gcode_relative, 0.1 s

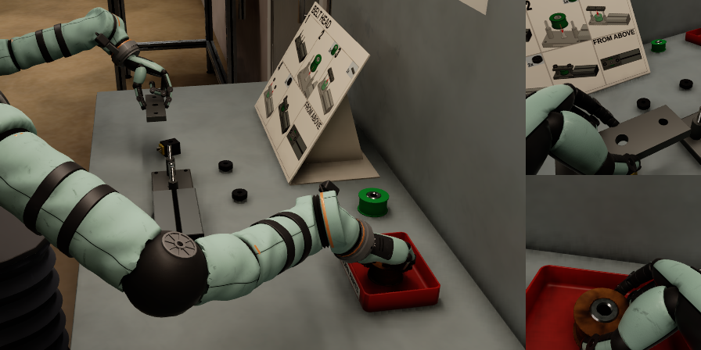R 596 -408 29, 41 39 -82, 70 -72 1, 31, tips 14 9 105, 13 67 105, 5 38 53. L 511 217 119, -24 -52 -82, -91 42 0, 21, tips 13 -16 104, 13 -63 105, 5 -37 53. Base. Camera -78 -1032 664, 50 73 -47, 82 -57 0

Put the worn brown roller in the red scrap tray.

T1 G91 G1 X0.1 Y0.3 Z-0.5 A0.6 B-0.2 C0.0 S15.5
T1 M100 (thumb) -2.4 -12.1 3.1
T1 M100 (index) -1.6 11.8 4.0
T2 G91 G1 X0.0 Y0.0 Z0.0 A0.0 B0.0 C0.0 S5.7
